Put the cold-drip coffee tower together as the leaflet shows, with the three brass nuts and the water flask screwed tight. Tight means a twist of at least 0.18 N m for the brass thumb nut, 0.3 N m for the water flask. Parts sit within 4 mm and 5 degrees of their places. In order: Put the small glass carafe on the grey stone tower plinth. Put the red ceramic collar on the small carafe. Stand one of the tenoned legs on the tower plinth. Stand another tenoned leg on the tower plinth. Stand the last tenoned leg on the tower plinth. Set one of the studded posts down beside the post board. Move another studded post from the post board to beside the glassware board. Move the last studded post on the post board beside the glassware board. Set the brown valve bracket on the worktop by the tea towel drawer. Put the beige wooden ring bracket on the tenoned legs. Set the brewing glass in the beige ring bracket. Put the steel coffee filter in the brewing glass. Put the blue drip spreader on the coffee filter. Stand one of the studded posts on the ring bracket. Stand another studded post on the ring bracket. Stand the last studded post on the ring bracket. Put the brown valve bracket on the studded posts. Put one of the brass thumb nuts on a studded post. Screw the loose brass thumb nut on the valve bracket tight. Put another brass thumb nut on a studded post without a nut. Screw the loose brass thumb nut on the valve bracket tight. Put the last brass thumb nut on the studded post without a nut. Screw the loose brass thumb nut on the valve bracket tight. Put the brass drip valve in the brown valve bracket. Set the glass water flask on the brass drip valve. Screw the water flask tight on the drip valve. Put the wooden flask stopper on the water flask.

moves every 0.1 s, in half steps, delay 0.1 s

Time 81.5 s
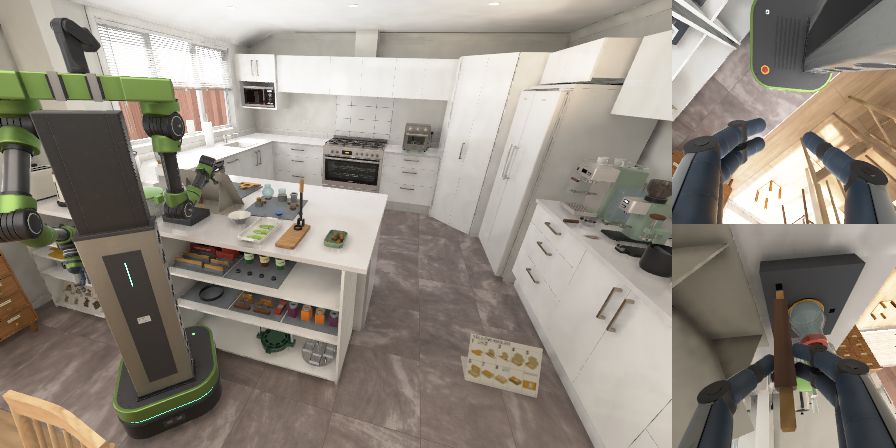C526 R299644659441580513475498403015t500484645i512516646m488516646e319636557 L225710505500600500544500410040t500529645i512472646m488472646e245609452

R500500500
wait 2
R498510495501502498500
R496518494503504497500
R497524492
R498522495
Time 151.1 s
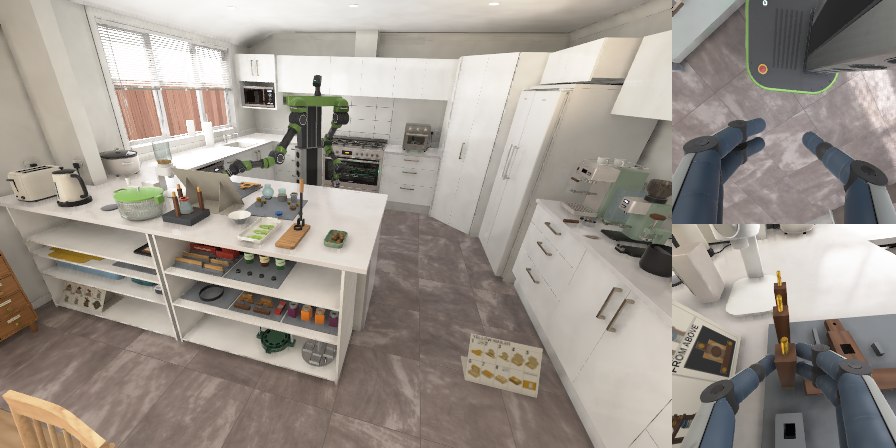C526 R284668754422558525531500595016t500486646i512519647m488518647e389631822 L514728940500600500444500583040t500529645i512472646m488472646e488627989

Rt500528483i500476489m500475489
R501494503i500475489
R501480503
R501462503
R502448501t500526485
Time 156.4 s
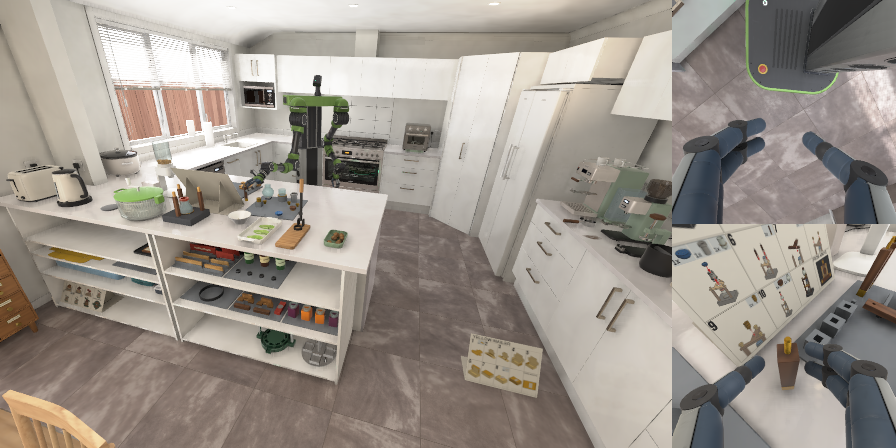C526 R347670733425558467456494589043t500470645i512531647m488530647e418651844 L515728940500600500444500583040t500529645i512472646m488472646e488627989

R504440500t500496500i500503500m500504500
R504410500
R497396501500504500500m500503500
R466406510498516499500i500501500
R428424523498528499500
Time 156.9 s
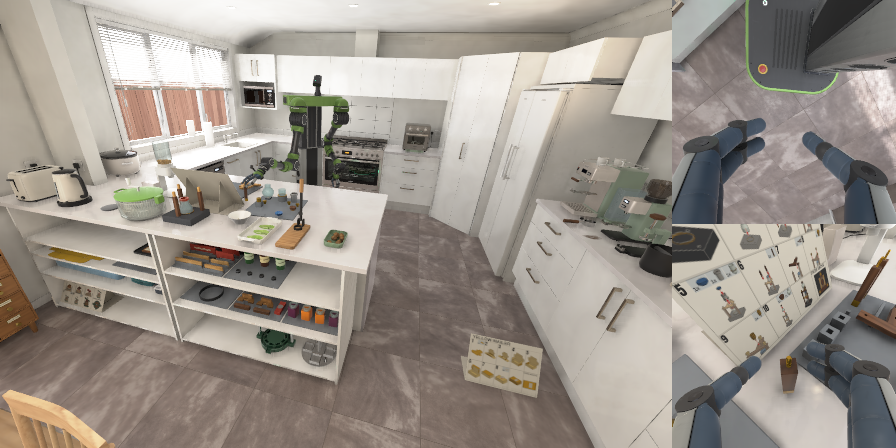C526 R347659733425557467456494590050t500466645i512533647m488533647e417650842 L515728940500600500444500583040t500529645i512472646m488472646e488627989

R394450534498536499500
R376470541498536499500
R368482545498536499500
R364488545497534501500
R364486545497534501500
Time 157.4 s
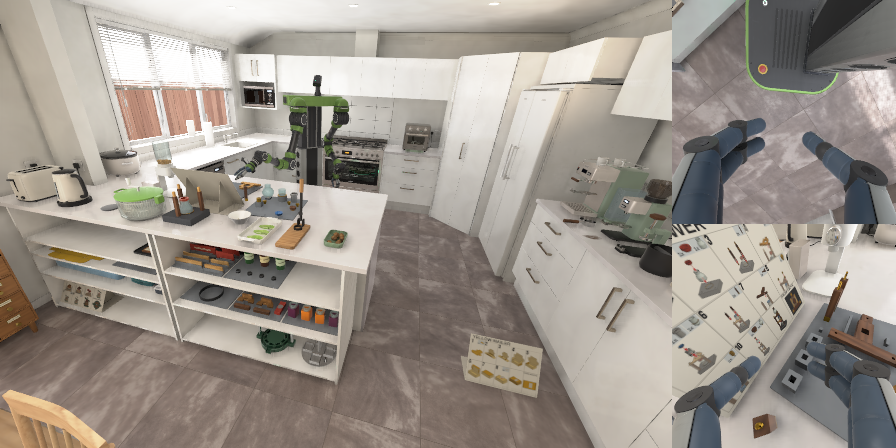C526 R329649739421558482475496597050t500466645i512533647m488533647e410646836 L514728940500600500444500583040t500529645i512472646m488472646e488627989

R365484543497532501500
R367480542497532501500
R367480542497532501500
R367480542497532501500
R366480544497532501500
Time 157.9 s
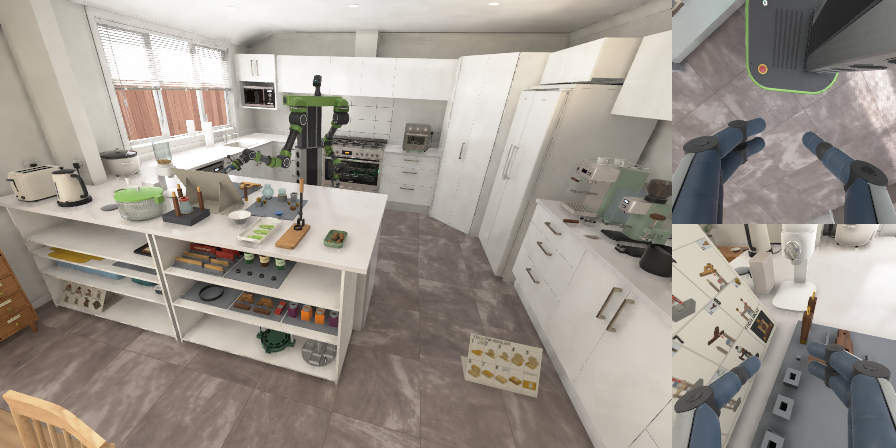C526 R302647748418557499497497600050t500466645i512533647m488533647e399640830 L514728940500600500444500583040t500529645i512472646m488472646e488627989

R366482544497534501500
R374486543497534501500
R394494535497534501500
R421504527497532501500
R450510519497526501500
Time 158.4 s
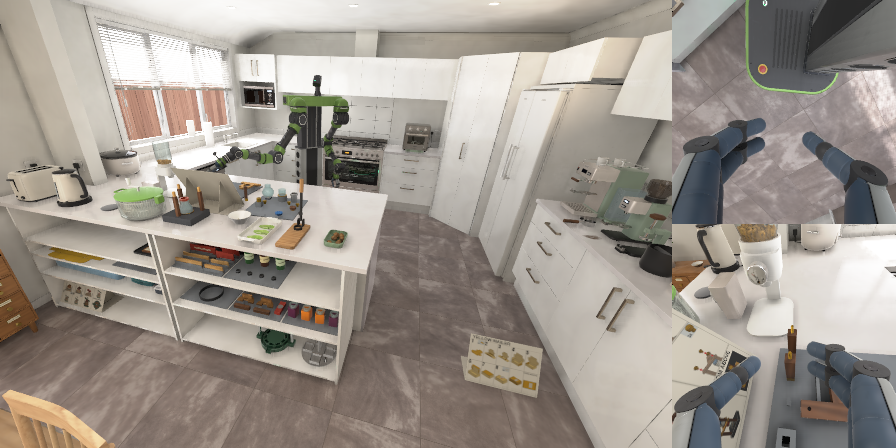C526 R277644756420557517519499598050t500466645i512533647m488533647e385630824 L514728940500600500444500583040t500529645i512472646m488472646e488627989

R470510512497518501500
R484508509
R491502505500506500500
hold
R501500503
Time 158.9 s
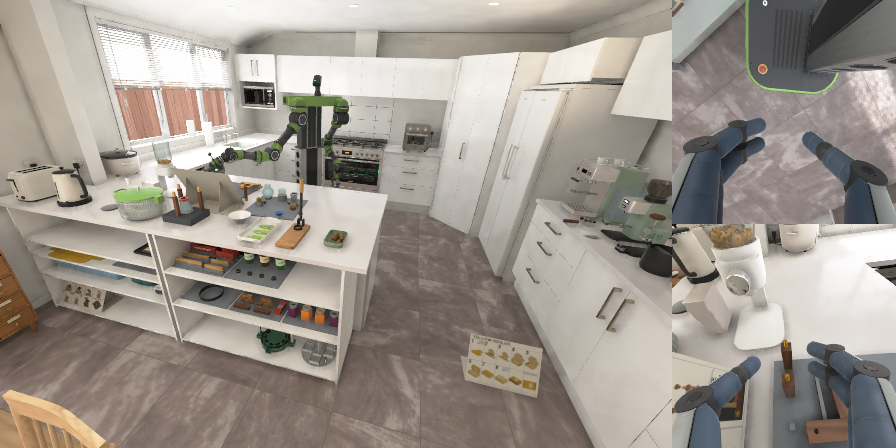C526 R269646759422557526532500595050t500466645i512533647m488533647e380624821 L514728940500600500444500583040t500529645i512472646m488472646e488627989

hold
hold
R502524501
R504548501499500502500
R504570501
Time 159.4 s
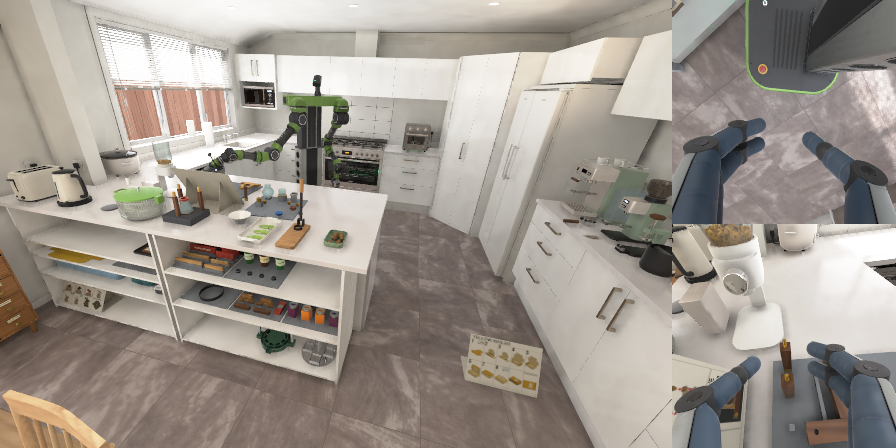C526 R269648759423558527532500595050t500466645i512533647m488533647e380624821 L514728940500600500444500583040t500529645i512472646m488472646e488627989

R502576501
R502576501
R504572501
R504564501
R504552501
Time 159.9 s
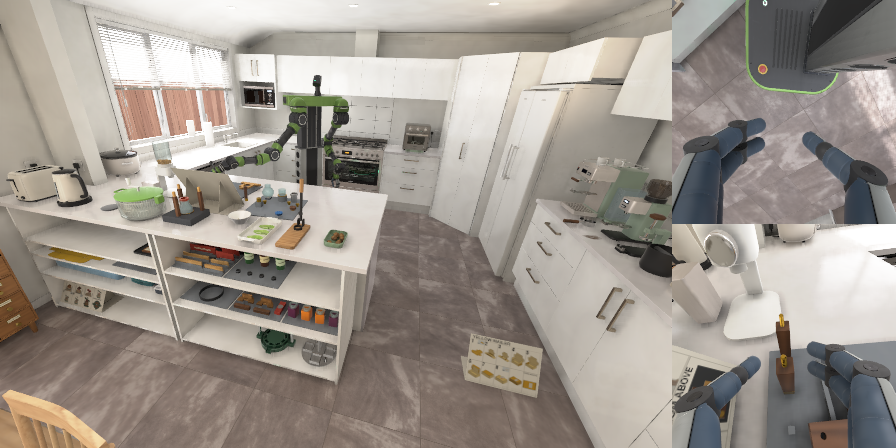C526 R269663759422557527533500595050t500466645i512533647m488533647e380625821 L514728940500600500444500583040t500529645i512472646m488472646e488627989

R504534501
hold
hold
Rt500504500i500496500m500496500
Rt500505500i500495500m500495500
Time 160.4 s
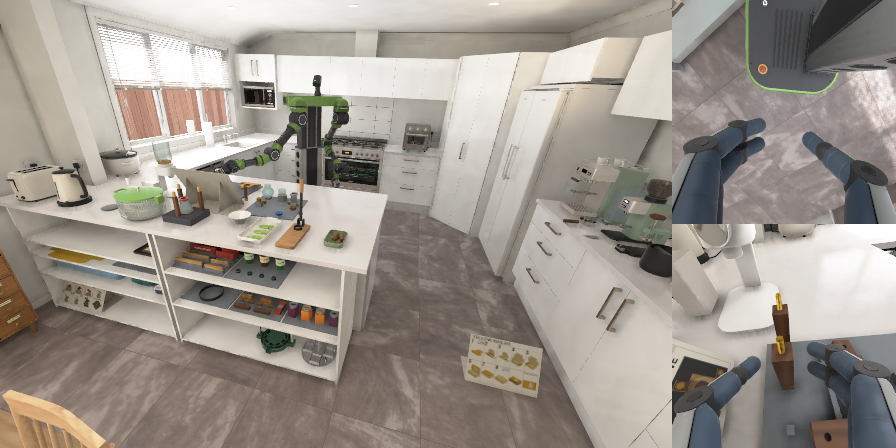C526 R270668759422557527532500595050t500466645i512533647m488533647e380624821 L514728940500600500444500583040t500529645i512472646m488472646e488627989

Rt500505500i500495500m500495500
Rt500505500i500495500m500495500
Rt500505500i500495500m500495500
Rt500505500i500495500m500495500
Rt500505500i500495500m500495500
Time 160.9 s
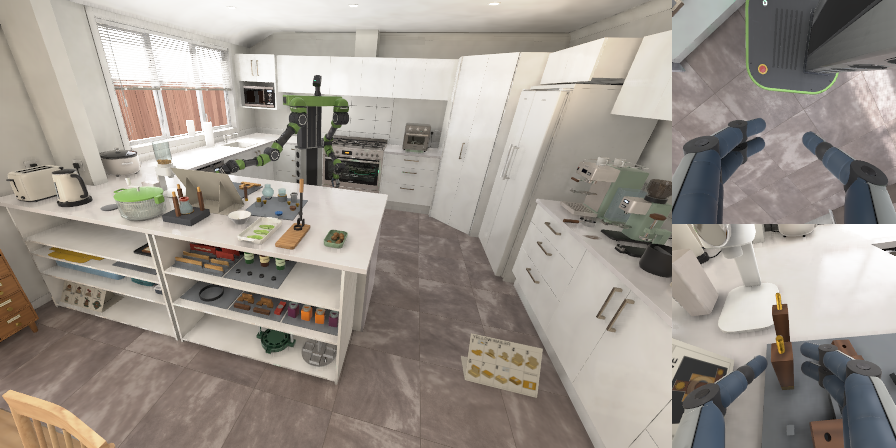C526 R270669759422557526532500595034t500474645i512525647m488525647e380624821 L514728940500600500444500583040t500529645i512472646m488472646e488627989

Rt500505500i500495500m500495500
Rt500505500i500495500m500495500
Rt500505500i500495500m500495500
Rt500505500i500495500m500495500
Rt500505500i500495500m500495500
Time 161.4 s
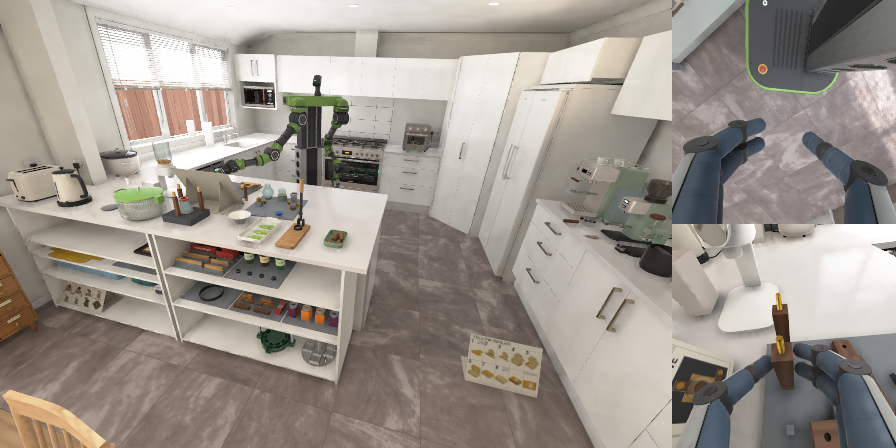C526 R270668759422557526532500595019t500481645i512518647m488518647e380624821 L514728940500600500444500583040t500529645i512472646m488472646e488627989

Rt500499500i500498500m500498500
Rt500511496i500491497m500491497
Rt500522489i500483493m500483493
Rt500530483i500477489m500477489
Ri500477489m500476489
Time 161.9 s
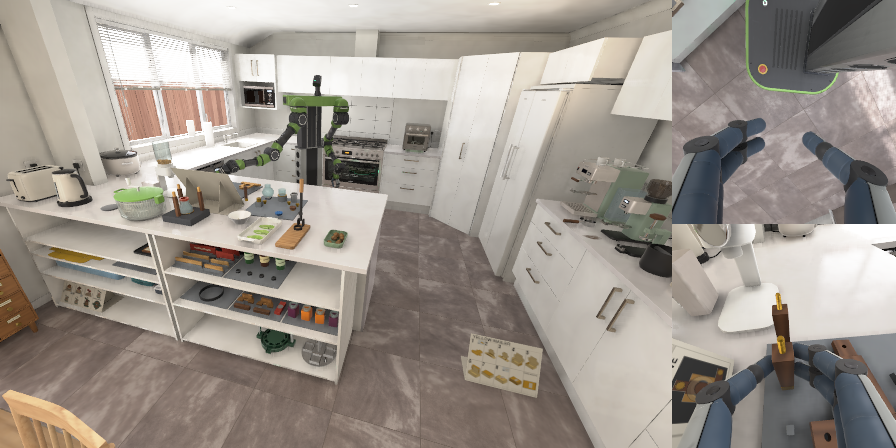C526 R270669759422557526532500595014t500485644i512516647m488516647e380624821 L514728940500600500444500583040t500529645i512472646m488472646e488627989

Ri500476488m500475488
Rt500527485
hold
R502494501
R502480501
R501462503
R501450503
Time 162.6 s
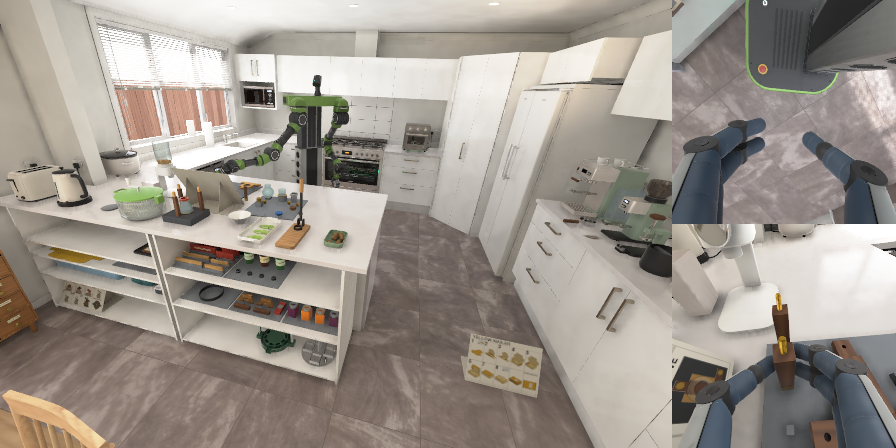C526 R270668759422557527532500595013t500485644i512515646m488516647e380624821 L514728940500600500444500583040t500529645i512472646m488472646e488627989

R501448503
R502460501
hold
R502488501
hold
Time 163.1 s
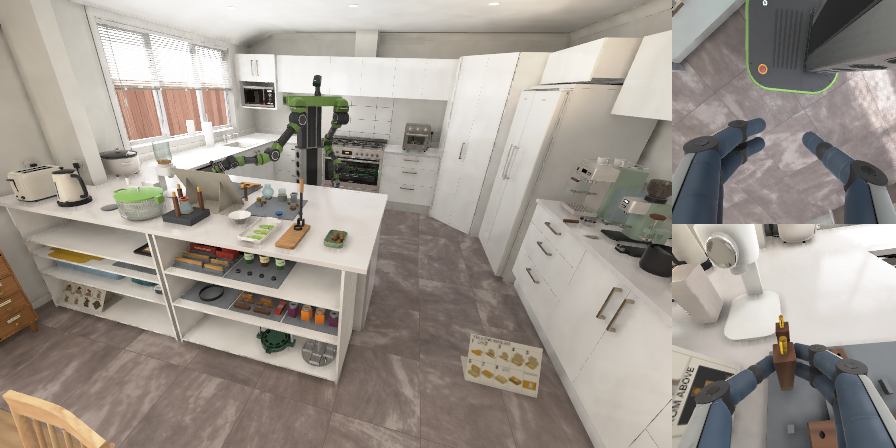C526 R270660759422557526532500595013t500485644i512516646m488516647e381625821 L514728940500600500444500583040t500529645i512472646m488472646e488627989

hold
Rt500526486i500475488
R506494500
R524476494500502500500
R546454486
R578438473
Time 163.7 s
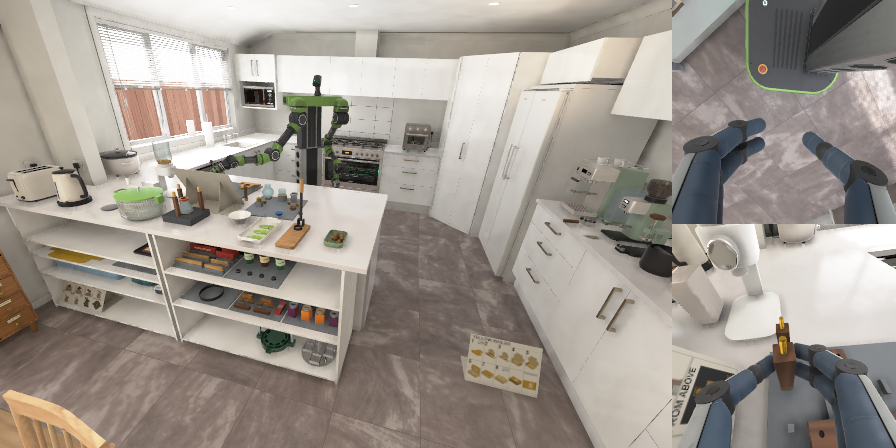C526 R270659759422557527532500595013t500485644i512516646m488516647e381625821 L514728940500600500444500583040t500529645i512472646m488472646e488627989

R605432462500498500500
R624438452500494500500
R633446447500490500500
R636454444501488498500
R639462443501486498500
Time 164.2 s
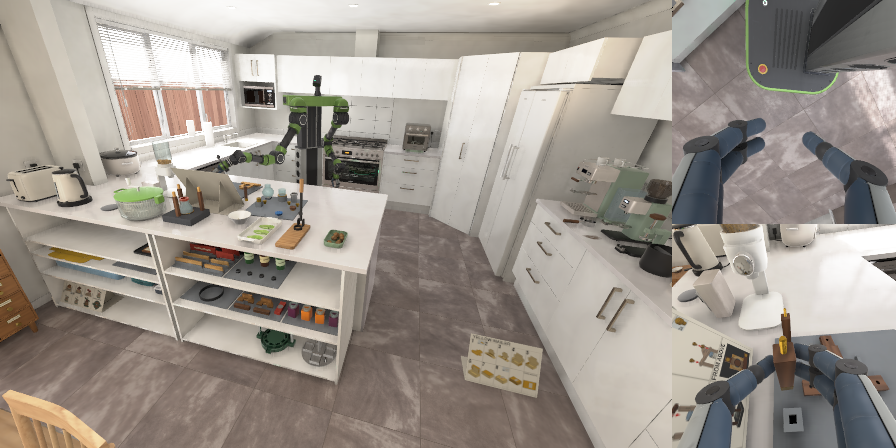C526 R289648751422557525530501595013t500485644i512515646m488516647e391631821 L514728940500600500444500583040t500529645i512472646m488472646e488627989

R638464440501484498500
R638468438501482498500
R637468436501480498500
R638474434501478498500t500526487m500474487
R636478429501476498500
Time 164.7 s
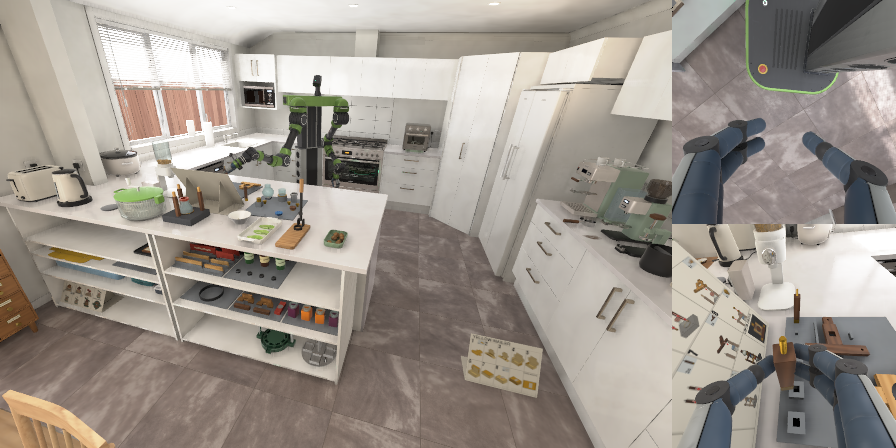C526 R315641739420558516519500598013t500485644i512516646m488516647e403636819 L514728940500600501444500583040t500529645i512472646m488472646e488627989

R633484426501474498500
R629488420501472498500
R626492416500470500500
R620498410500468500500
R615508404499466497500
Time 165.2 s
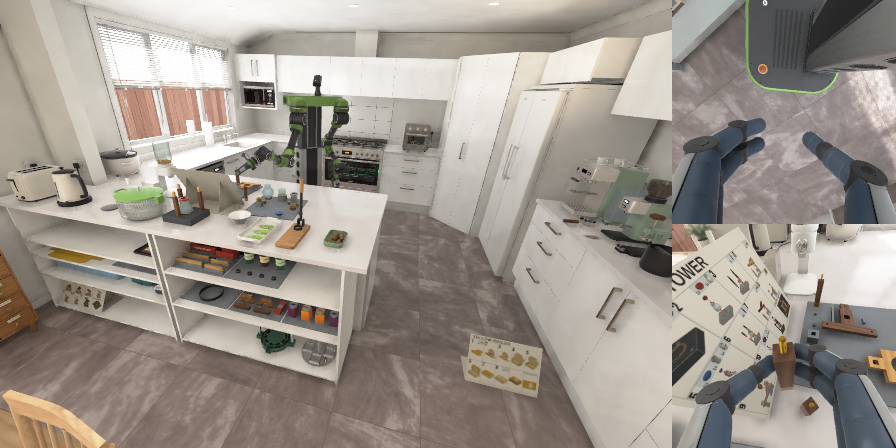C526 R340638723419559502502499600013t500485644i512515646m488516647e412636816 L515728940500600501444500583040t500529645i512472646m488472646e488627989

R603518397499464497500
R589528393501460498500
R572544389501458498500
R554556386500458500500
R532574392500462500500
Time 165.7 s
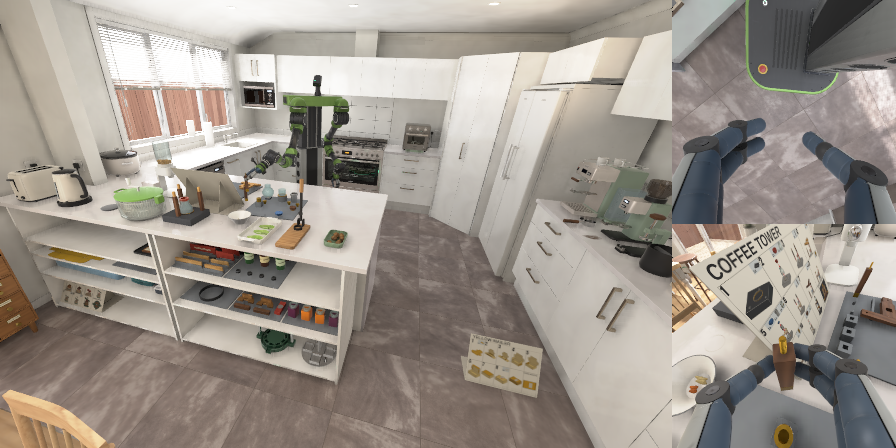C526 R360643702421559483478498597013t500485644i512515646m488516647e417633810 L515728940500600501444500583040t500529645i512472646m488472646e488627989

R513582402500466500500
R500580429500474500500
R494568455
R494550478497490501500
R495532491
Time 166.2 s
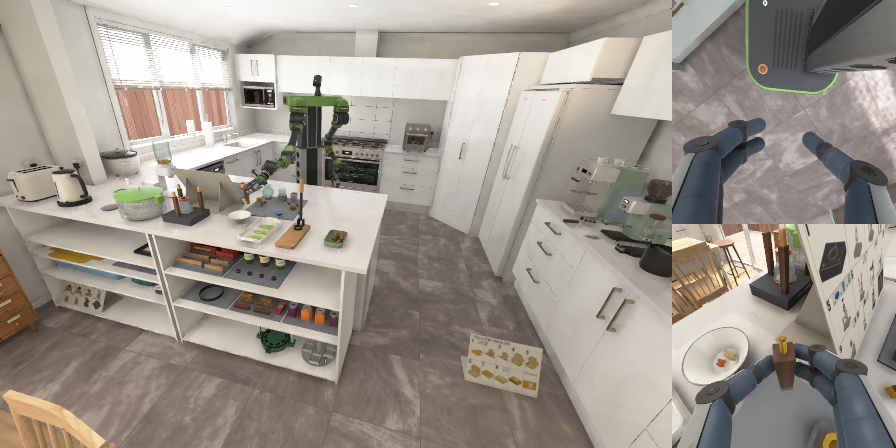C526 R363658683426559468458497591013t500485644i512515646m488516647e415625802 L514728939500600501444500583040t500529645i512472646m488472646e488627989

R498518499
R500508500
hold
R501500503
hold
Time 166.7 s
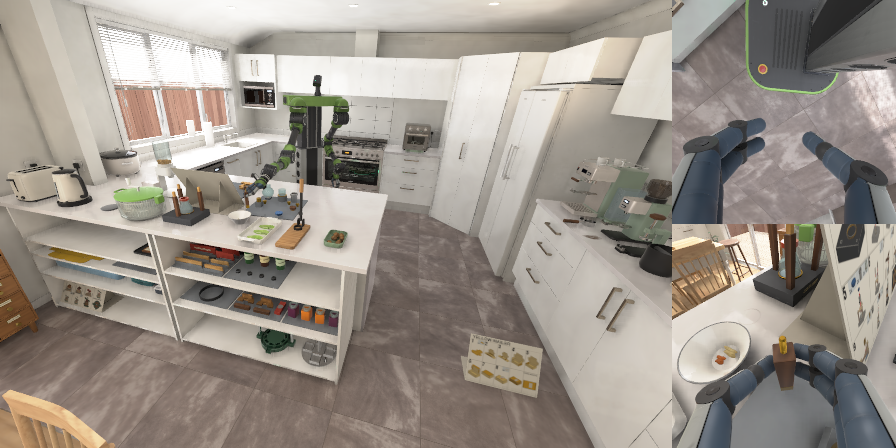C526 R363662682427559466456498590013t500485644i512515646m488516647e415624801 L515728940500600501444500583040t500529645i512472646m488472646e488627989

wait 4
R499496504
hold
hold
R500496504
Rt500525487i500475487m500474486
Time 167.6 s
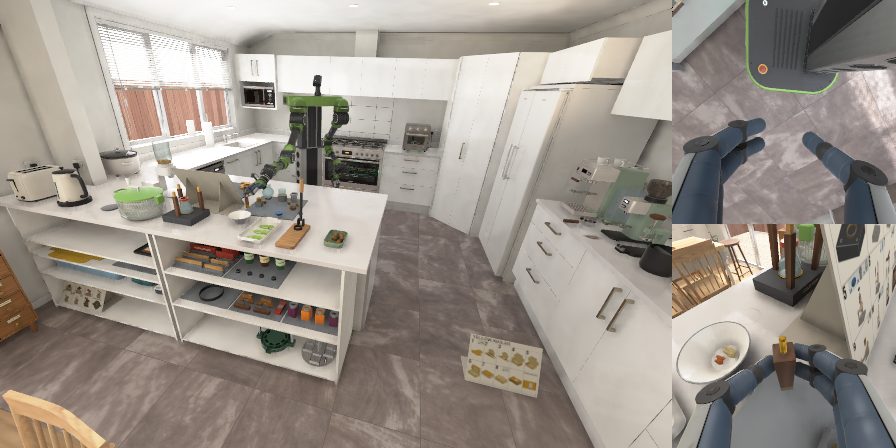C526 R363662682427559465456498590013t500485644i512515646m488516647e415624801 L515728940500600501444500583040t500529645i512472646m488472646e488627989

hold
hold
R503508503501500503500
R506518502500500504500
R506528502
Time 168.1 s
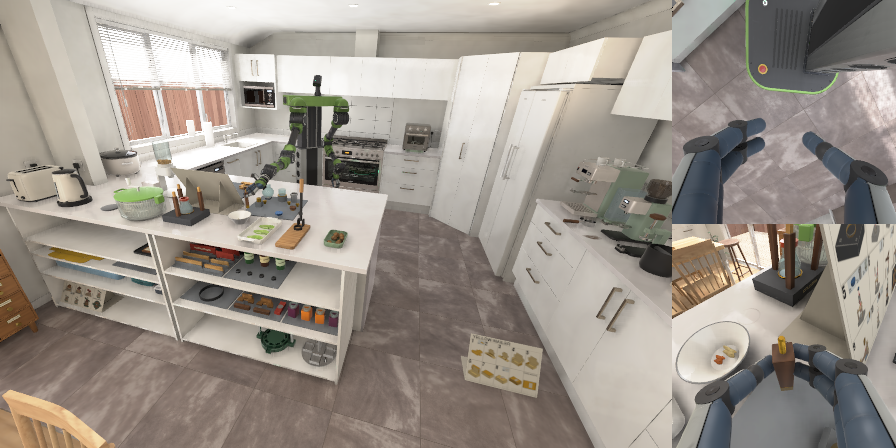C526 R363663682426558466456498590013t500485644i512515646m488515646e415624802 L515728940500600501444500583040t500529645i512472646m488472646e488627989

R504528501
R501526503
R501520503t500520491i500481491m500480491
R501512503t500507498i500493498m500493498
Rt500499500i500501500m500501500
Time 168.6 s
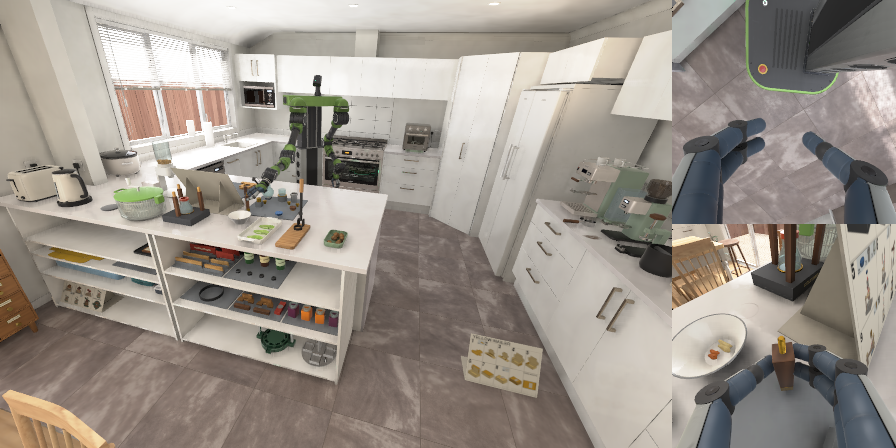C526 R363669682426557466456497590014t500484644i512515646m488515646e415624801 L515728940500600501444500583040t500529645i512472646m488472646e488627989

Rt500498500i500502500m500502500
Rt500497500i500503500m500503500
Rt500497500i500504500m500504500
Rt500488500i500512500m500512500
Rt500489501
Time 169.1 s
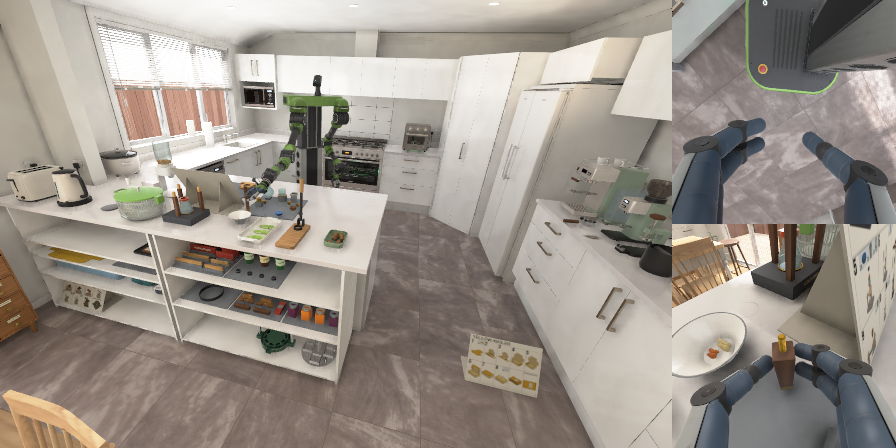C526 R363669682426557466456497590023t500479645i512520647m488520647e415623801 L515728940500600501444500583040t500529645i512472646m488472646e488627989

hold
hold
R500492504
R500468504t500499500
R499436504t500496500i500504500m500504500
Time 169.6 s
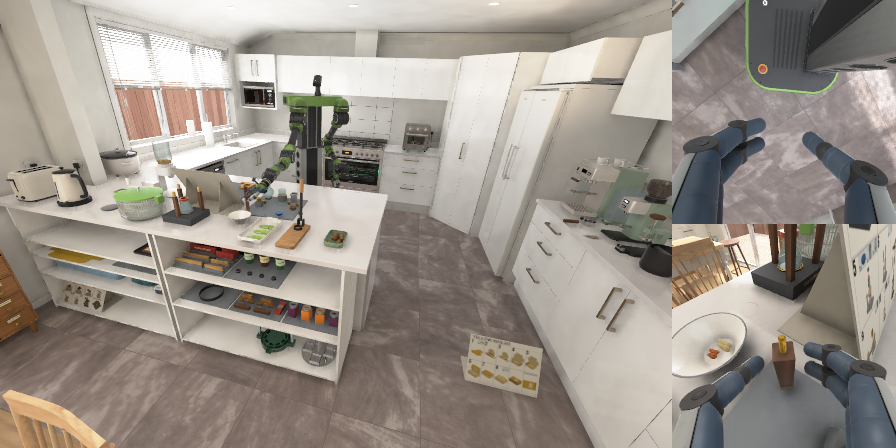C526 R363669682426557466456497590043t500470646i512530647m488530647e415624801 L515728940500600501444500583040t500529645i512472646m488472646e488627989

R500404504
R500390511500496500500
R503398542500486500500i500501500m500501500
R500418577501472498500
R479446608503462499500
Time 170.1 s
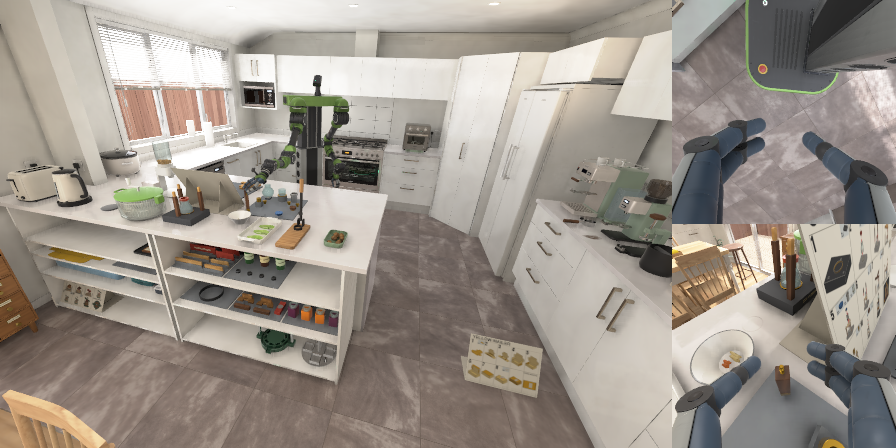C526 R363652685427557463453497588050t500466646i512533647m488533647e415626803 L515728940500600501444500583040t500529645i512472646m488472646e488627989

R451468618502456501500
R419482612502456501500
R397490597499458502500
R381494578499460502500
R377498561499462502500
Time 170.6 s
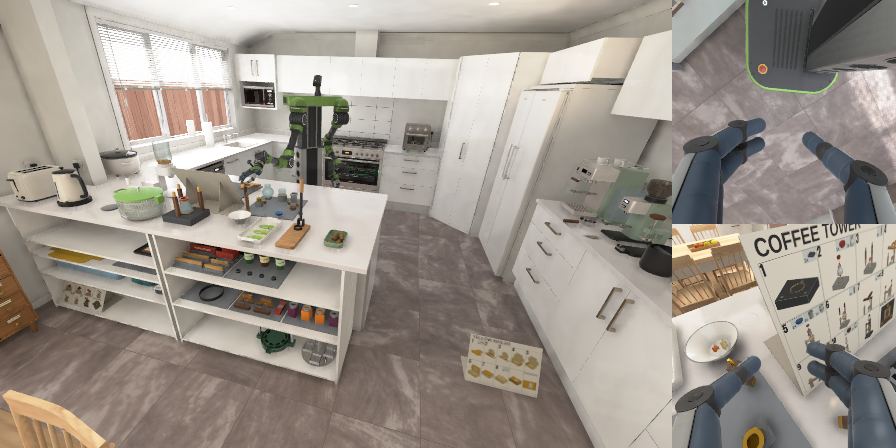C526 R352647705440558445431496572050t500466646i512533647m488533647e409639821 L514728940500600500444500583040t500529645i512472646m488472646e488627989

R386500543497466501500
R405502529498470499500
R438502516498480499500
hold
hold
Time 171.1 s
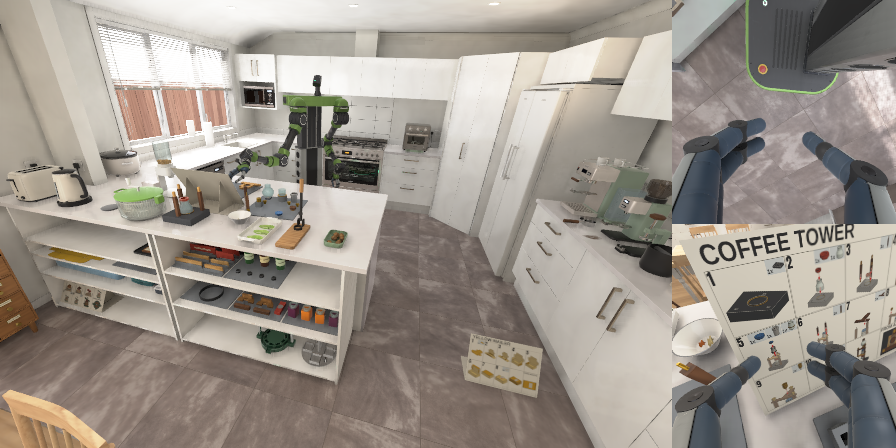C526 R333647711452557433417496556050t500466646i512533647m488533647e396637825 L514728940500600500444500583040t500529645i512472646m488472646e488627989

hold
hold
hold
hold
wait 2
R502498501
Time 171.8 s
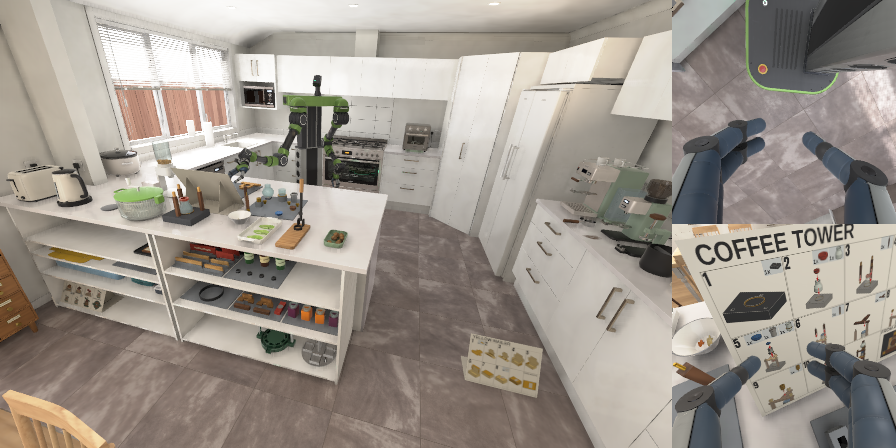C526 R332647712453557433417497556050t500466646i512533647m488533647e395636825 L514728940500600500444500583040t500529645i512472646m488472646e488627989

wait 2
B497498500
B490491500
B479482500
B468473499
B458466499
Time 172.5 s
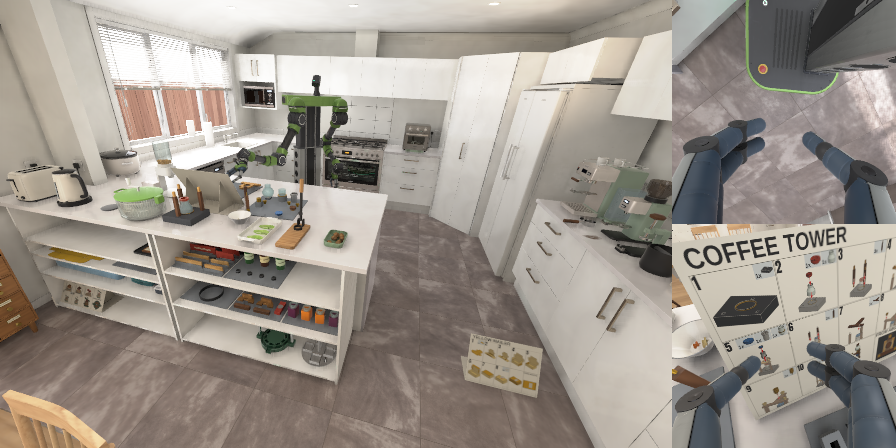C526 R327647713452557433417496556050t500466646i512533647m488533647e390636826 L509728941500600501444499583040t500529645i512472646m488472646e483627990

B453461499
B451459499
B452460499
B456464499
B463470499
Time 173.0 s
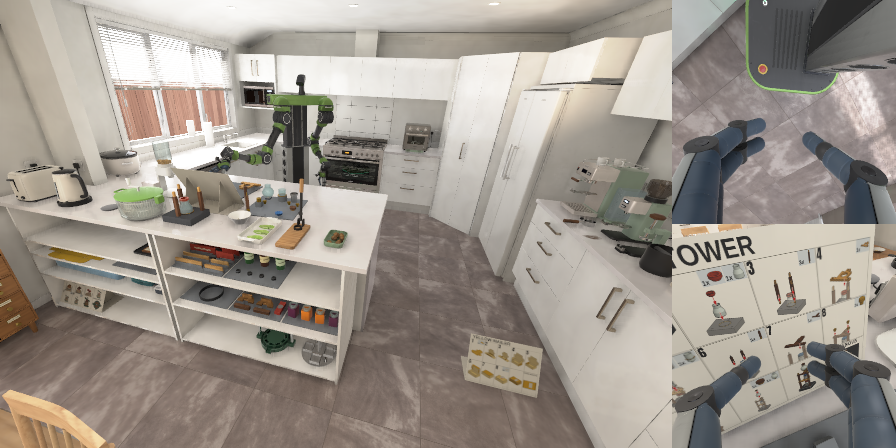C526 R294648723453558433417497556050t500466646i512533647m488533647e361636835 L477728950501600500444500583040t500529645i512472646m488472646e455627999

B472477499
B483486500
hold
hold
hold
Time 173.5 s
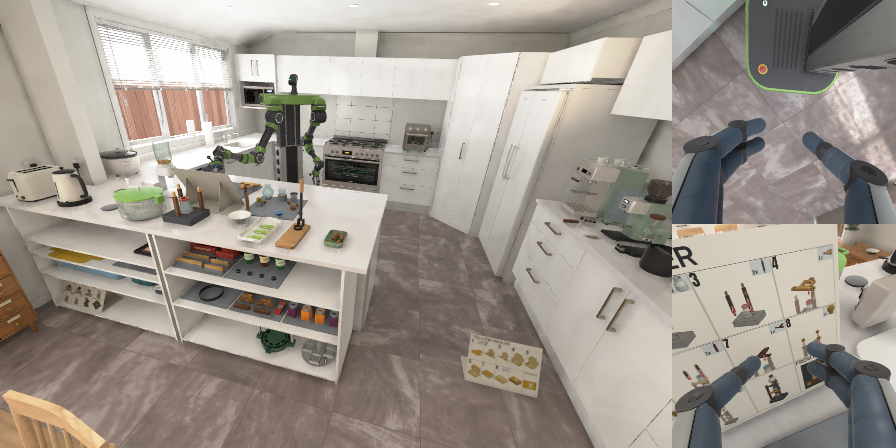C526 R281647727453557433417497556050t500466646i512533647m488533647e345636840 L464728954501600500444500583040t500529645i512472646m488472646e439627999

hold
hold
hold
hold
hold
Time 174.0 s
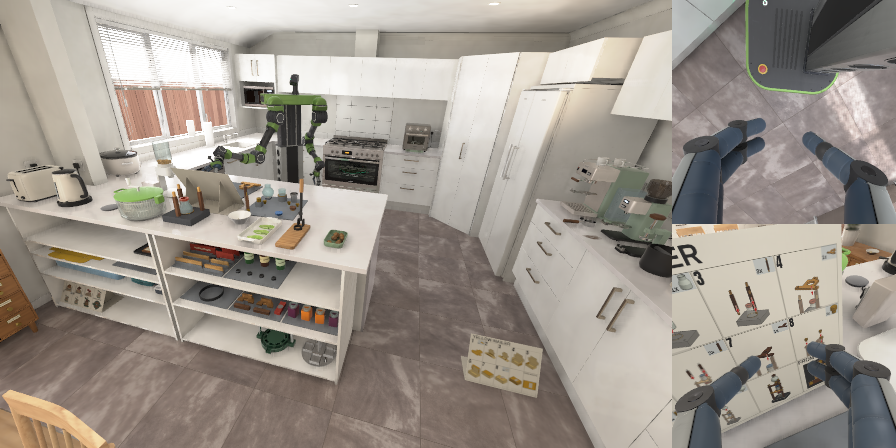C526 R281648727452558433417497556050t500466646i512533647m488533647e345636839 L465728954500600500444500583040t500529645i512472646m488472646e440627999

hold
hold
hold
hold
hold
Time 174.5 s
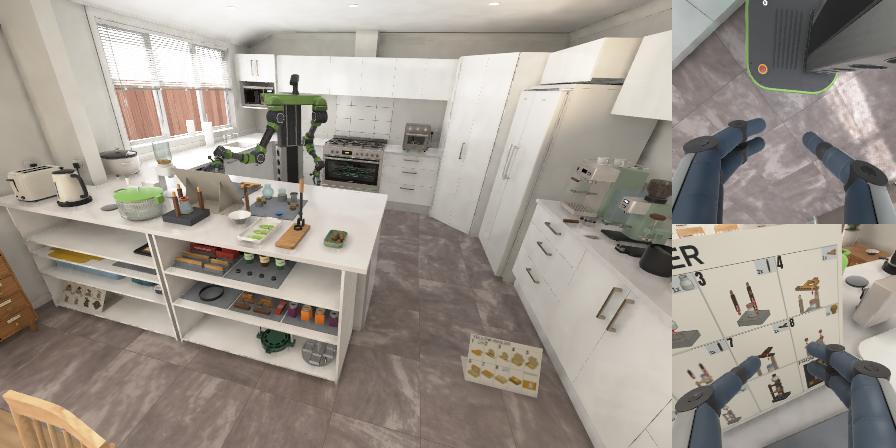C526 R282647727452557433417496556050t500466646i512533647m488533647e345636839 L465728954500600500444500583040t500529645i512472646m488472646e439627999

R487498523500496500500
R472496545500492500500
R452496572498486499500
R439494588499484497500
R431492599499482497500
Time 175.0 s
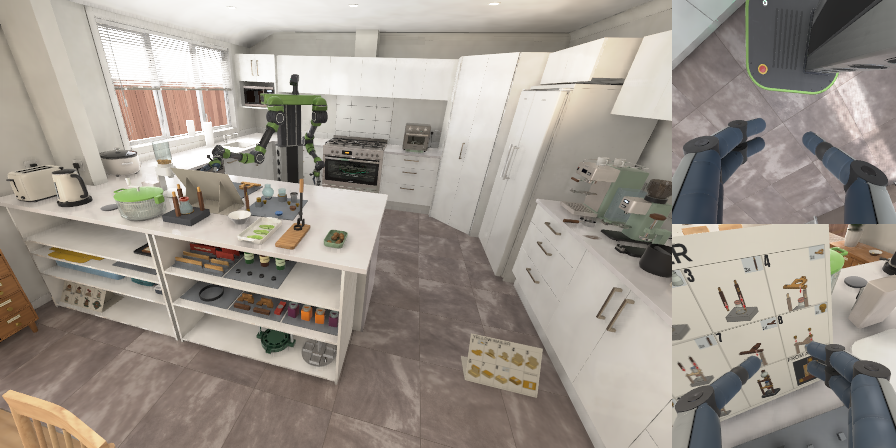C526 R277647733455557431415497552050t500466646i512533647m488533647e344637842 L465728954500600501444500583040t500529645i512472646m488472646e439627999

R426488606499482497500
R425484608499482497500
R425482608499484497500
R430484606499484497500
R435488599498484499500
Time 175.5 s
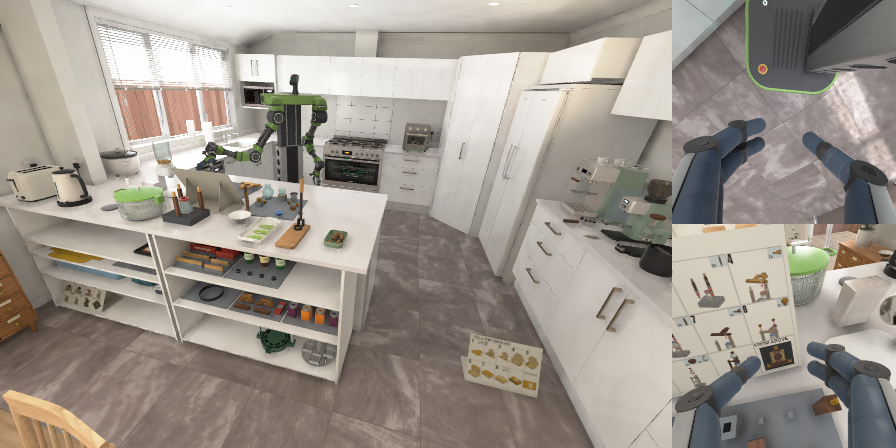C526 R263645753465557426409499542050t500466646i512533647m488533647e335636850 L465728954500600500444500583040t500529645i512472646m488472646e439627999

R450498577498486499500
R466510553500488500500
R482514529501490498500
R492514516
R496508509
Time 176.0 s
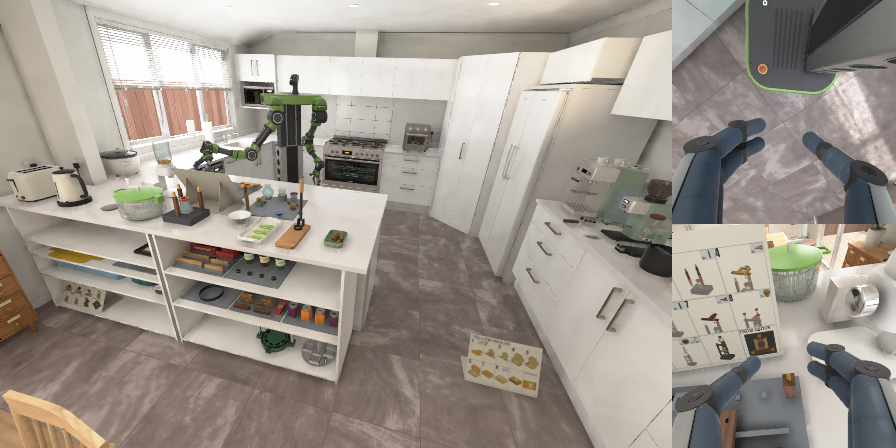C526 R255646766472557423406500534050t500466646i512533647m488533647e328634855 L465728954500600500444500583040t500529645i512472646m488472646e439627999

R500504506500498500500
hold
hold
R502498501
hold
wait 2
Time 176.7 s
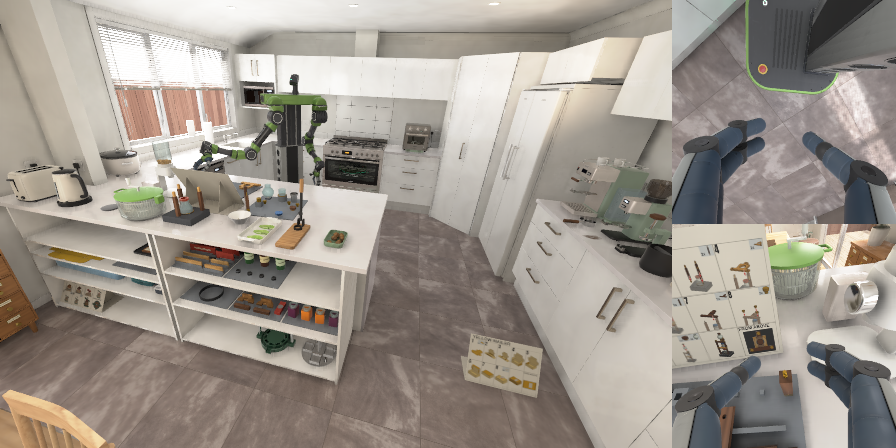C526 R254647767473557422405500533050t500466646i512533647m488533647e327633856 L465728954500600500444500583040t500529645i512472646m488472646e439627999

hold
R503498499
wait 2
R501520496500498500500
R502544494
R502564494500496500500
R501574496
R503574499
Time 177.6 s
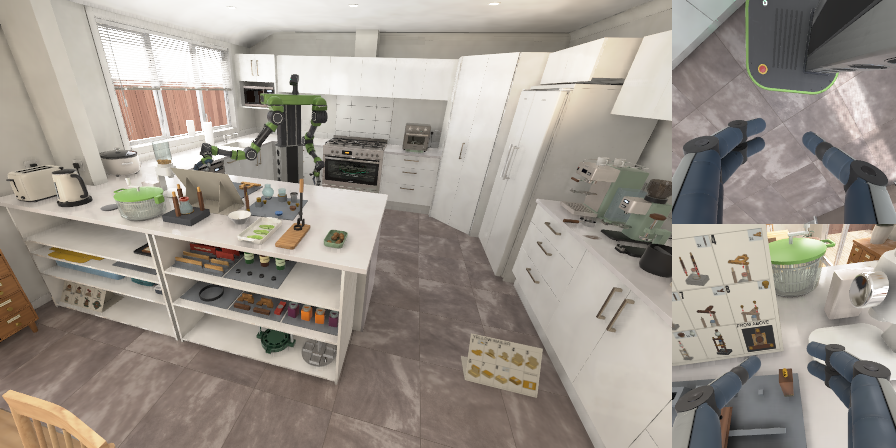C526 R254652766474557422405500532050t500466646i512533647m488533647e327633855 L465728954500600500444500583040t500529645i512472646m488472646e439627999

R504572501
R504562501
R503552503
R504532501
hold
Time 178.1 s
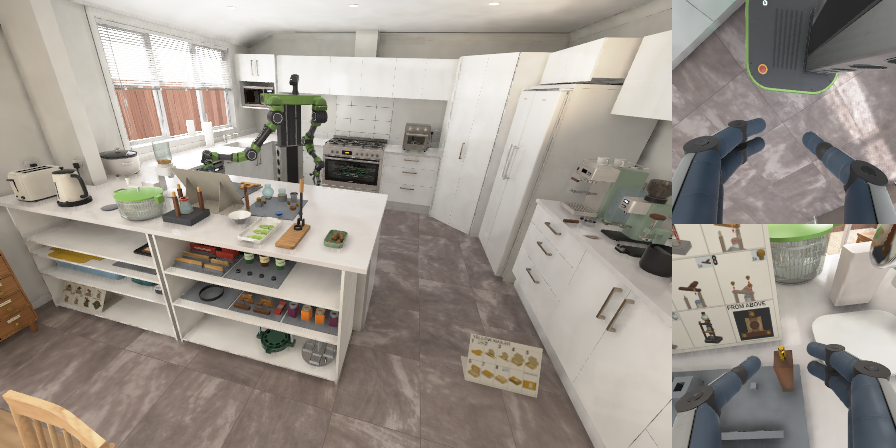C526 R254665766475557422405500531050t500466646i512533647m488533647e328634856 L465728954500600500444500583040t500529645i512472646m488472646e439627999

R502504501
Rt500504500i500496500m500496500
Rt500505500i500495500m500495500
R502498501t500505500i500495500m500495500
Rt500505500i500495500m500495500
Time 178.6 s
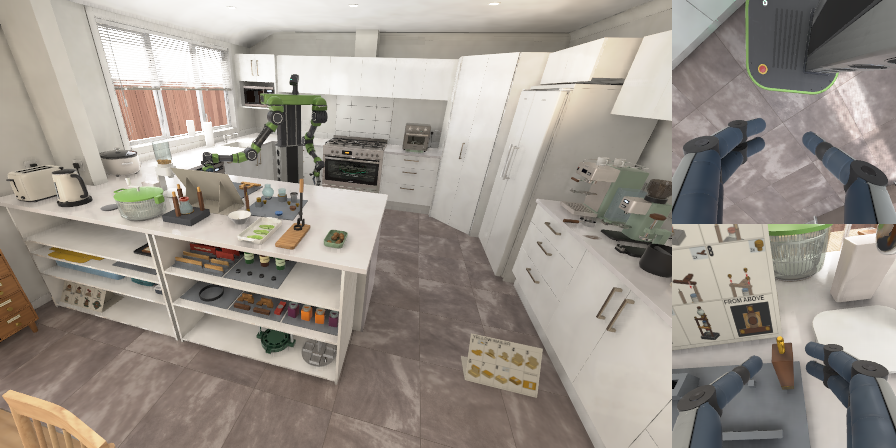C526 R255668766475557422405500531044t500469646i512530647m488530647e328634856 L465728954500600500444500583040t500529645i512472646m488472646e439627999

Rt500505500i500495500m500495500
Rt500505500i500495500m500495500
Rt500505500i500495500m500495500
Rt500505500i500495500m500495500
Rt500505500i500495500m500495500
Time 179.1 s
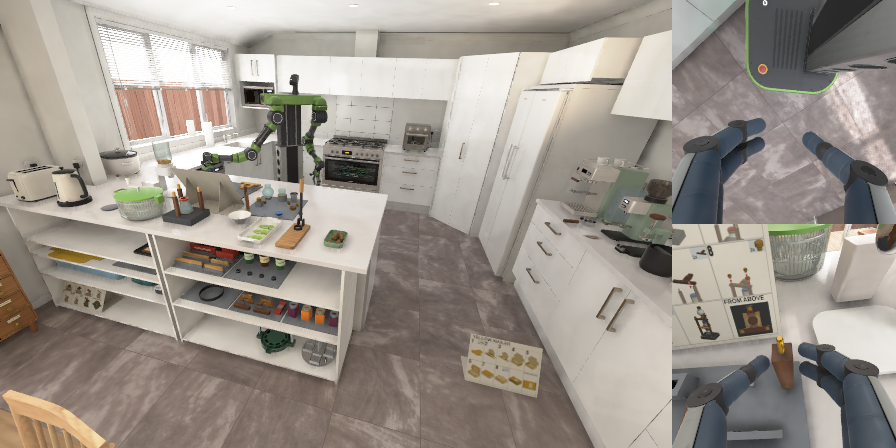C526 R255668766475557422405500531030t500476646i512523647m488523647e328634856 L465728954500600500444500583040t500529645i512472646m488472646e439627999

Rt500505500i500495500m500495500
Rt500505500i500495500m500495500
Rt500505500i500495500m500495500
Rt500501500i500499500m500498500
Rt500512495i500491497m500492497
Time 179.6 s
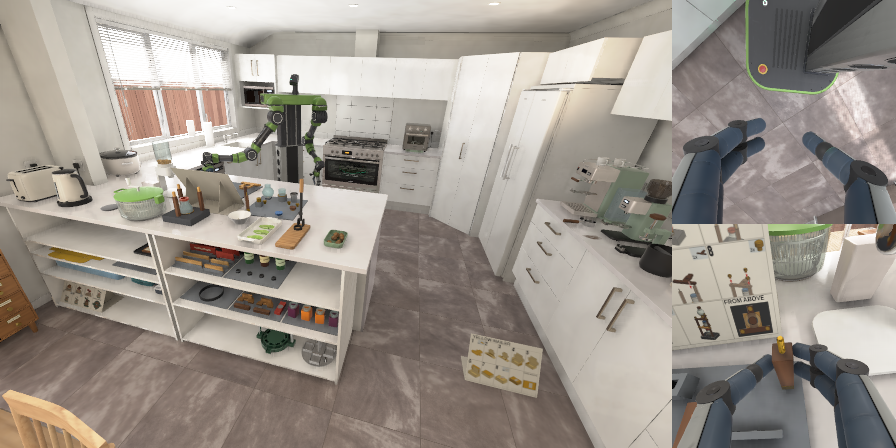C526 R255668766475557422405500531017t500482646i512517647m488517647e328634856 L465728954500600500444500583040t500529645i512472646m488472646e439627999

Rt500523488i500483492m500483492
Rt500530482i500476488m500476488
R502496501t500528484
R502480501t500527485i500476489m500475489
R502462501
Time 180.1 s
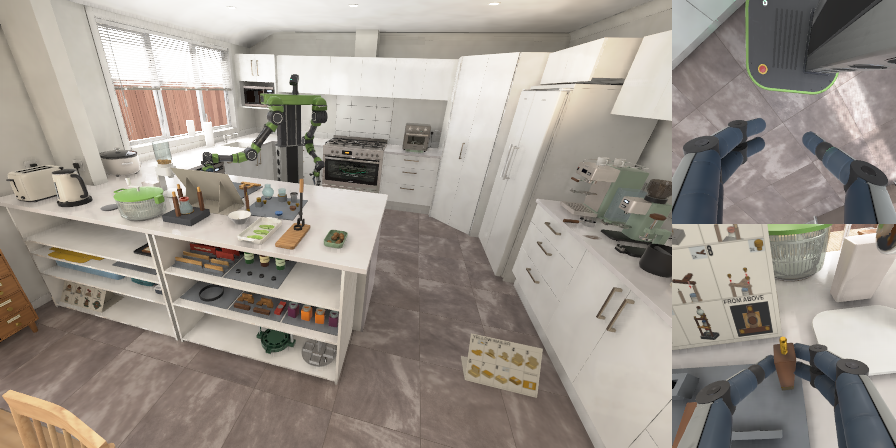C526 R254668766475557422405500531013t500486644i512516646m488516646e328634856 L465728954500600500444500583040t500529645i512472646m488472646e439627999

R503450499
R503448499
R503460499
R503476499
hold
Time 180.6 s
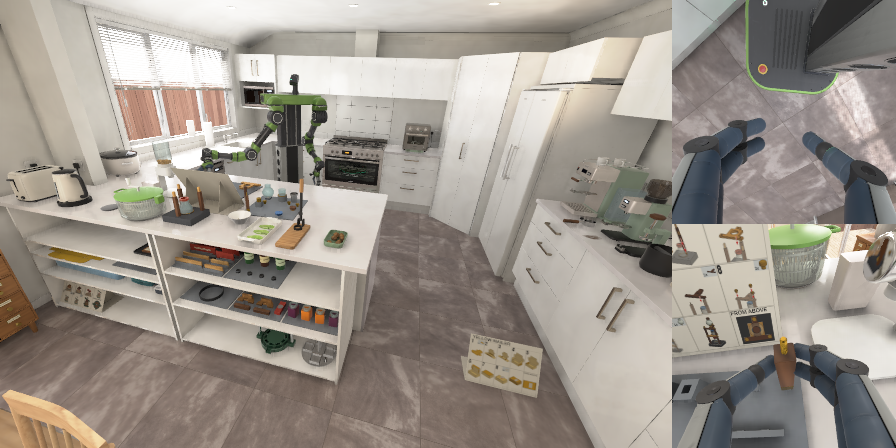C526 R255660766475557422405500531013t500486644i512516646m488516646e328634856 L465728954500600500444500583040t500529645i512472646m488472646e439627999

hold
hold
R528484500500502500500
R558472501
R595466499502502501500
R618468499
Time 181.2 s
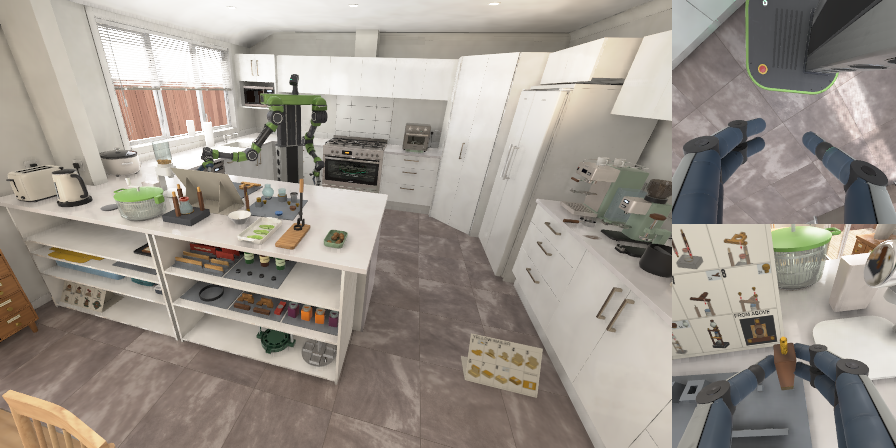C526 R257658765474557422405500531013t500486644i512516646m488516646e330635856 L465728954500600500444500583040t500529645i512472646m488472646e439627999

R636476498
R643484498500498500500
R645488497t500526486i500475488m500475488
R644490499500496500500
R644490499500496500500
